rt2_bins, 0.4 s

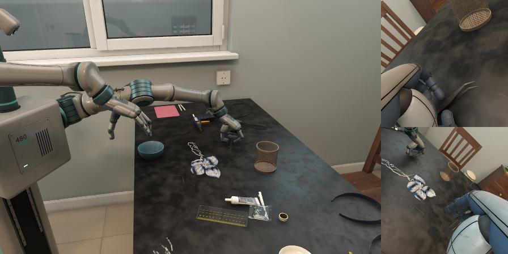R 416 120 223, 0 0 -100, 82 58 0, 93, tips 15 -10 122, 21 103 119, 4 105 123, -13 105 119, -28 101 98. L 626 571 3, -2 -10 -99, -100 -9 3, 6, tips 18 -30 104, 18 -66 105, 7 -36 87, -9 -31 78, -18 -32 70. Camera 890 -504 596, -36 83 -42, 92 39 -2

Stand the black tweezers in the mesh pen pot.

0 128 128 128 128 128 128 0 128 128 128 128 128 128 128 128 128 128 128 128 128 128 128 128 123 122 128 128 127 239 128 128 128 128 128 128 128 128 128 128 128 128 128 128 128
